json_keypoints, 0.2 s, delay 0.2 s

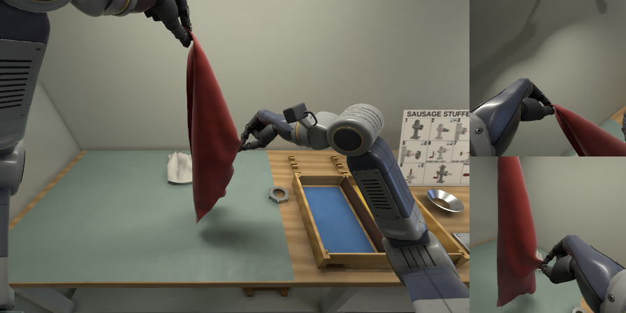R 522 -26 1176, 12 63 -77, 91 24 34, 0, tips 16 40 123, 16 56 125, 7 45 63, -10 43 56, -22 42 51. L 526 87 1404, 62 -16 -77, -74 20 -64, 0, tips 15 -42 126, 17 -52 126, 6 -45 63, -10 -43 56, -22 -41 51. Base. Head 0 38. Camera 120 0 1453, 79 0 -62, 0 -100 0
{"right": {"points": [507.0, -101.1, 1268.6, 512.5, -28.4, 1172.8, 530.6, -23.5, 1179.6], "thumb": [15.6, 40.5, 122.7], "index": [16.5, 56.0, 124.6], "middle": [6.6, 44.7, 62.7], "ring": [-9.9, 43.1, 55.7], "little": [-21.8, 41.9, 50.6]}, "left": {"points": [451.1, 106.2, 1495.7, 518.1, 88.6, 1397.3, 533.0, 84.7, 1410.1], "thumb": [14.6, -42.0, 125.6], "index": [16.8, -52.2, 125.8], "middle": [6.5, -44.7, 62.7], "ring": [-9.9, -43.2, 56.0], "little": [-21.8, -41.4, 51.0]}, "base": [0.0, 0.0, 0.000], "head": [0.000, 0.663]}

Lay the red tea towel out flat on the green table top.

{"right": {"points": [508.1, -105.0, 1266.3, 503.9, -34.7, 1167.2, 540.0, -24.6, 1180.7], "thumb": [15.4, 23.0, 124.6], "index": [15.2, 70.6, 125.2], "middle": [6.6, 43.7, 73.3], "ring": [-9.9, 40.1, 65.4], "little": [-20.6, 39.4, 59.1]}, "left": {"points": [450.9, 106.4, 1495.8, 518.0, 88.7, 1397.4, 532.8, 84.8, 1410.3], "thumb": [19.4, -78.8, 107.8], "index": [24.0, -17.0, 106.1], "middle": [6.5, -44.8, 62.6], "ring": [-10.1, -43.5, 55.8], "little": [-21.3, -41.2, 51.6]}, "base": [0.0, 0.1, 0.000]}
